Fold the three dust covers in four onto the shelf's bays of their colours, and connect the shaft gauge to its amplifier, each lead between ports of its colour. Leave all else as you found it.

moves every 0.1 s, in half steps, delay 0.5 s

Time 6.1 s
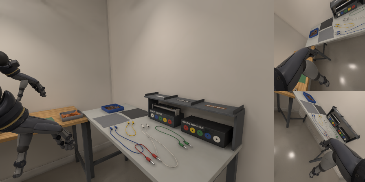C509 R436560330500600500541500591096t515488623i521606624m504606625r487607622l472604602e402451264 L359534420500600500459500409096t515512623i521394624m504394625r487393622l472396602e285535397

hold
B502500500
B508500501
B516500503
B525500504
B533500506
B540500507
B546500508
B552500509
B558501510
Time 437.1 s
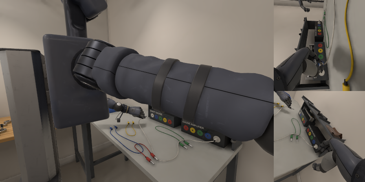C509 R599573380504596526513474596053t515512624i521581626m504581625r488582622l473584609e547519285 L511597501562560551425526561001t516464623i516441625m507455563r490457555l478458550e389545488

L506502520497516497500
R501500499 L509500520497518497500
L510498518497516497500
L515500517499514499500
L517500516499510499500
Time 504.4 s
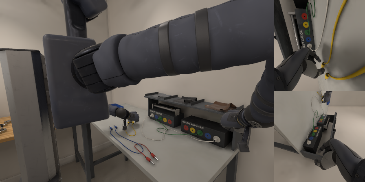C509 R605569379567561541448500586012t514528624i515566625m507543574r490540566l478539560e551490288 L491607503486562578402500482012t515472625i515434625m506456574r490459566l479461560e398556483

hold
Lt500494500i500505500
L500500500t500495500i501505500
Lt500495500i501505500
Lt501494498i501506498
Lt502481492i503519492m500500497r500500498l500500498
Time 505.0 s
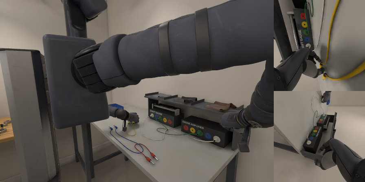C509 R605569379567561541448500586012t514528624i515566625m507543574r490540566l478539560e551490288 L491608503486562577402500482006t515468625i515438626m506456574r490459566l479461560e398557482

Lt504470486i506530485r500500497
Lt505467483i507532483m500500497l501500497
Lt505467484i507532483m500500497r500500497
Lt504474489i505526488m500500497r500500497l501499498
Lt502482494i503519493m500500497l501500498
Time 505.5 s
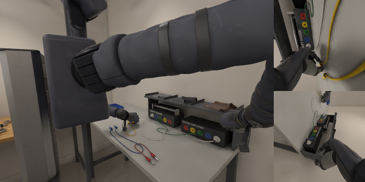C509 R605569379567561541448500586012t514528624i515566625m507543574r490540566l478539560e551490288 L491608503486562578402500482001t515465624i516441625m506456574r490459565l479461559e398557482

Lt502485495i502515494m500500497r500500497l500500498
Li503516494m500500497l500500498
Lm500500497r500499497l500500498
hold
Lm500500497r500499498l500499498
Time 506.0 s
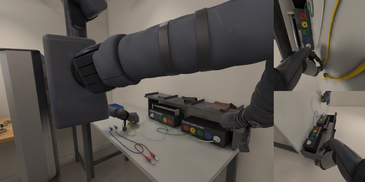C509 R605569379567561541448500586012t514528624i515566625m507543574r490540566l478539560e551490288 L491608503486562578402500482000t514464624i516441625m506456568r490459560l479460555e398557482

L500494500
L499482501
L500472503t503484494r499499499l500499499
L501470501
L500472500500502500500
L500474500501506499500
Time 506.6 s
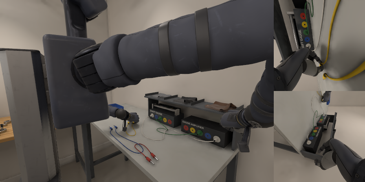C509 R605569379567561541448500586012t514528624i515566625m507543574r490540566l478539560e551490288 L491608503486562577402500482001t514464624i516441625m506455564r490459557l479460552e398557482

L501476501500512497500
L504478498498516496500
L506478497500518494500
L510480493500518494500
L515480492500518494500
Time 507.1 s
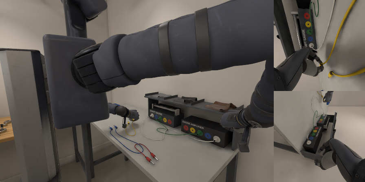C509 R606569379567561541448500586012t514528624i515566625m507543574r490540566l478539560e551490288 L491601503487562578401500484001t515464624i516441625m506455563r490458556l478458551e397553485

L521482492500520494500
L525482494500520494500
L527484492500520494500
L528484491498522493500
L528486491498522493500
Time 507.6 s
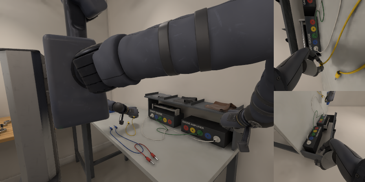C509 R605569379567561541448500586012t514528624i515566625m507543574r490540566l478539560e551490288 L493596502500562578400504497001t515464624i516441625m506455563r490458556l478458551e393548488

L528488491500522494500t504483494i503517493r500499500
L529494489500522494500t503484495i502516494
L531496488498522493500
L531496488497522494500
L532498486497522494500i503515494
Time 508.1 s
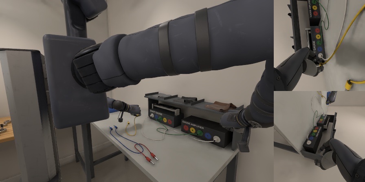C509 R605569379567561541448500586012t514528624i515566625m507543574r490540566l478539560e551490288 L501591500520562576402510518001t515464624i516441625m506455563r490458556l478458551e393543491

L535500483496522493500
L539502479494522495500
L542502479496522496500
L543504480497522494500
L540504480497520494500m500499500
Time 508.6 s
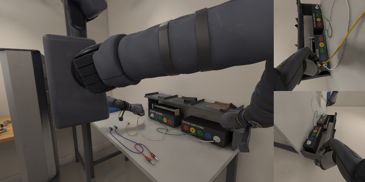C509 R605569379567561541448500586012t514528624i515566625m507543574r490540566l478539560e551490288 L510589497538561570408515537001t516464624i516441625m506456563r490457556l478458551e395542492

L538502481497520494500
L536502482496520496500t503484494
L535502483496520496500
L534502488497520494500t503483493i502517493
L529504489497520494500t502485494i501516494
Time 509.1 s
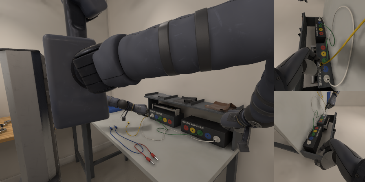C509 R605569379567561541448500586012t514528624i515566625m507543574r490540566l478539560e551490288 L521590491554561558418521554001t516464624i517441625m506456563r490457556l478458551e401544493

L527506489496520496500
L522506494497516497500
L520508497497512497500
L518516498499510499500
L516524498499508499500
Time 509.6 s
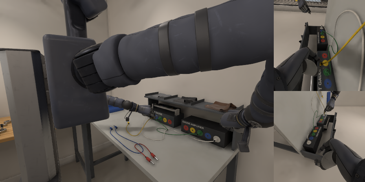C509 R606569379567561541448500586012t514528624i515566625m507543574r490540566l478539560e551490288 L531591486566560545430526567001t516464624i516441625m506455563r490457556l478458551e409544495

L514530500499506499500
L511532503499504499500
L507524504
L503510503
L501500501500500500500
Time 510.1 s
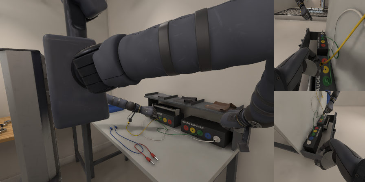C509 R605569379567561541448500586012t514528624i515566625m507543574r490540566l478539560e550490288 L538594484573559535440529575001t516464624i516441625m506455563r490457556l478458551e415545495

hold
hold
L502498504500504500500
L503496508501506499500
L505498510501506499500
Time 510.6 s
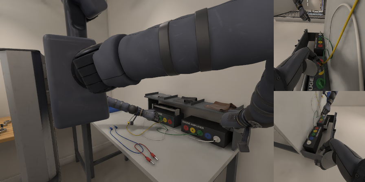C509 R606569379567561541448500586012t514528624i515566625m507543574r490540566l478539560e551490288 L540600485574558533442531576001t516464624i516441625m506455563r490457556l478458551e417548494

L506500508501506499500
L507498507
L506498503
L504500501
Lt501485495i503516494
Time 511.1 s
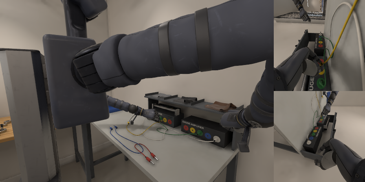C509 R605569379567561541448500586012t514528624i515566625m507543574r490540566l478539560e551490288 L540599486575558531445531578001t516464624i516441625m506455563r490457556l478458551e419547494

hold
hold
L501502499
hold
L504504498
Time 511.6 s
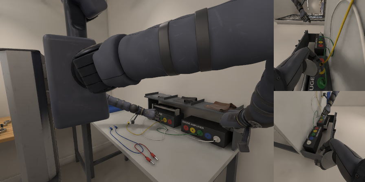C509 R605569379567561541448500586012t514528624i515566625m507543574r490540566l478539560e551490288 L542599487576557530446531579001t516464624i516441625m506455563r490457556l478458551e420547495

hold
L504502501
L504500504
L506500505
L506500505
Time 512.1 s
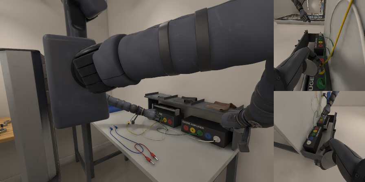C509 R605569379567561541448500586012t514528624i515566625m507543574r490540566l478539560e551490288 L542600487576557530446531579001t516464624i516441625m506455563r490457556l478458551e421547494

L504500504
L504500504
hold
hold
hold
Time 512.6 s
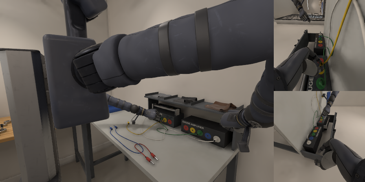C509 R605569379567561541448500586012t514528624i515566625m507543574r490540566l478539560e551490288 L544600487576557530446530579001t516464624i516441625m506455563r490457556l478458551e422547494

L503498503
L506498503
L507500504
L506500505
L507498507t501483494i503518493
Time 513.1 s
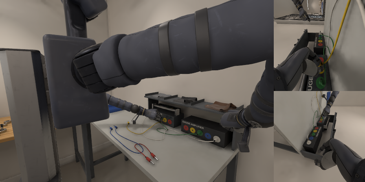C509 R605569379567561541448500586012t514528624i515566625m507543574r490540566l478539560e551490288 L544600488576557530447531579001t516464624i516441625m506455563r490457556l478458551e423547494

L510498507t501480492i503521491
L512500508t502476490i504524489
L510502507t502473488i505527487
L510500507t502470487i506530485
L510500510t503468484i507532482
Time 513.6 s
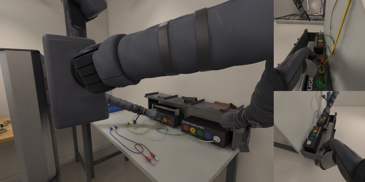C509 R605569379567561541448500586012t514528624i515566625m507543574r490540566l478539560e551490288 L545600489576557529447531579001t516464624i517441625m506455563r490457556l478458551e424547495

L513500512500500500500
L515500514
L516500515
L516502515
L516504515
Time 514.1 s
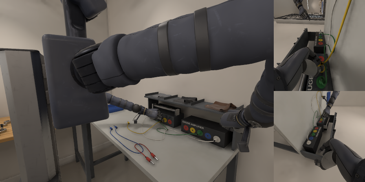C509 R605569379567561541448500586012t514528624i515566625m507543574r490540566l478539560e551490289 L547600490576558529447531579000t516464624i516442625m506455563r490457556l478458551e426546495

L515502514
L515502514
L513502512
L512502511
Lt501468485
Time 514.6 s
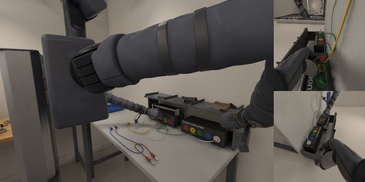C509 R605569379567561541448500586012t514528624i515566625m507543574r490540566l478539560e550490288 L549600491576558529447531579000t517464624i516442625m506455563r490457556l478458551e428546495

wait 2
L509502508
L507502507
L504504504
L501502501
L500502500
L500500497
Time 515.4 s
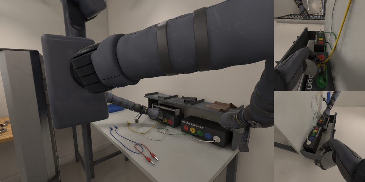C509 R605569379568561541448500586012t514528624i515566625m507543574r490540566l478539560e551490288 L549599492576558529447531579000t517464624i516442625m506455563r490457556l478458551e429546495

L499500499
Lt501470486i506529485
Lt500478491i504522490m500500499r500499499
Lt499486495i503515494
Lt500484494i503517493
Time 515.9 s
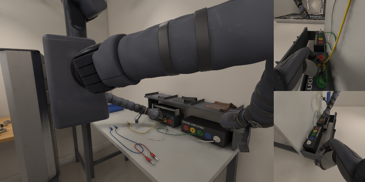C509 R605569379567561541448500586012t514528624i515566625m507543574r490540566l478539560e551490288 L549600491576558529447531579000t516464624i516442625m506455563r490457556l478458551e428546495

Lt500480492i503521491
Lt501476491i504524489
Lt501478492i504522490
L501500496t500485495i503516494
hold
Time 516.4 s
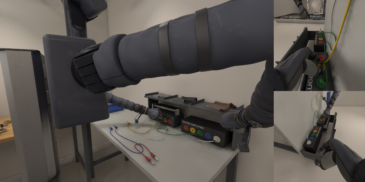C509 R606569379567561541448500586012t514528624i515566625m507543574r490540566l478539560e551490288 L549600491576558529446531579001t515464624i516442625m507455562r490456555l478458551e428546495

hold
Lt500487496i502513495
Lt500496499i500505499
Lt500501500i500499500
Lt500502500i500498500
Lt500503500i500497500
Lt500503500i499496500
Lt500504500i499496500m500501505r500502504l500501504
Lt501503500m500503506r500501503l500501503
Li500498500m500500506r500501505l501502506
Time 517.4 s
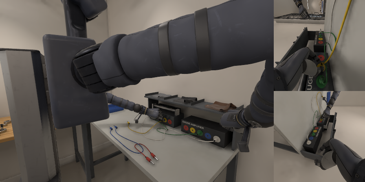C509 R605569379567561541448500586012t514528624i515566625m507543574r490540566l478539560e551490288 L549600491576558529446531579004t514467625i516441625m507455562r490456555l478458551e428546495

L499500501m500500503l501501503
Lm500500502r500503504l500500503
Lm500500502r500502504l500500502
Lm500500502
Lm500500502r500500502l501500501
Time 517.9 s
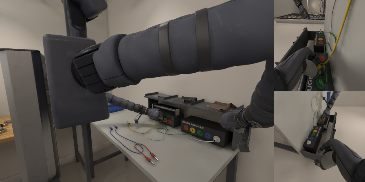C509 R605569379567561541448500586012t514528624i515566625m507543574r490540566l478539560e550490288 L549600491576558529447531579010t515472625i515435625m507457567r490458559l478459554e428546495

Lm500500502r500500502l501500501
L497496500m500500502
L489484495m499500502
L481472491m499500502
L474468489
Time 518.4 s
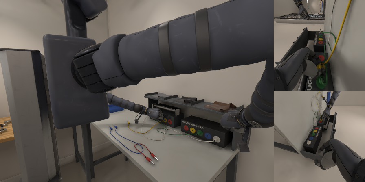C509 R605569379567561541448500586012t514528624i515566625m507543574r490540566l478539560e550490288 L549600491576558529447531579011t515472625i515435625m507457571r490460565l479460558e428546495

L471468489
L470474491501494501500
L467480491503488503500
L462484494503482506500
L458486498503478506500
L453486503503476506500
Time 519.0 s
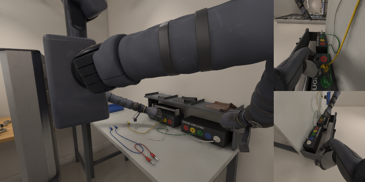C509 R605569379567561541448500586012t514528624i515566625m507543574r490540566l478539560e551490288 L545594489576558529447531579011t515472625i515435625m506457573r490460566l479460559e422542497

L449488507506474505500
L444488513506474505500
L440488514504474507500
L440490517504472507500e459480500
L442494517504472507500e466482498
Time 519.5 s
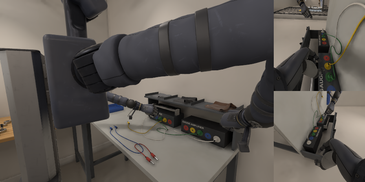C509 R606569379567561541448500586012t514528624i515566625m507543574r490540566l478539560e551490288 L534589488569560541434527571011t515472625i515435625m506457574r490460566l479460559e410540498

L445498514506472508500
L447502510506472508500
L451502508504472507500
L452502510504472507500
L451502511502472507500
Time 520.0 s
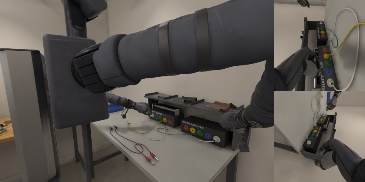C509 R605569379567561541448500585012t514528624i515566625m507543574r490540566l478539560e551490288 L518586493552561559417519553011t515472625i515435625m506457574r490460566l479460559e398536497

L448504511502472507500
L451506511502472507500
L455508513502472507500
L459510511500472508500
L462512508500472508500
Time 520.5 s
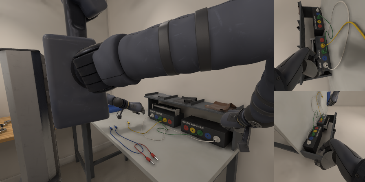C509 R605569379567561541448500586012t514528624i515566625m507543574r490540566l478539560e551490289 L504587496531562572406512531011t515472625i515435625m506457574r490460566l479460559e393535495

L468516505502474507500
L472518504502476507500
L479518502502476507500
L487520499502476504500
L493526499500478503500
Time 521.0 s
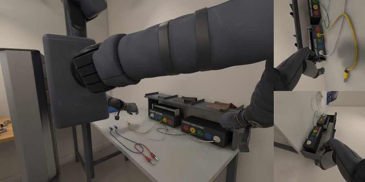C509 R605569379567561541448500586012t514528624i515566625m507543574r490540566l478539560e551490288 L491588500510562578400506508011t515472625i515435625m506457574r490460566l479460559e391536494

L493534499500480500500e521536484
L494538500500480500500
L497536500500482500500
L500522500
hold
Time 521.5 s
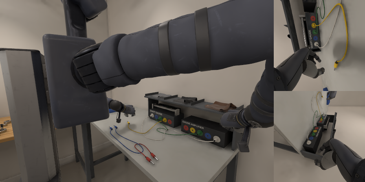C509 R605569379567561541448500586012t514528624i515566625m507543574r490540566l478539560e551490288 L484594500487562578401500483011t515472625i515435625m506457574r490460566l479460559e394546490

hold
hold
hold
hold
L499500501500498500500
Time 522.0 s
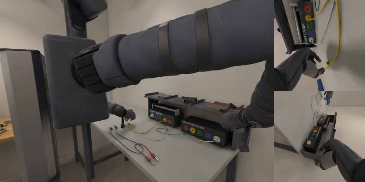C509 R605569379567562541448500586012t514528624i515566625m507543574r490540566l478539560e550490288 L482602500476562575405500470011t515472625i515435625m506457574r490460566l479460559e398552487

hold
L499500501
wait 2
L500506503
L497512506
L497516506
L497518506
L499518504
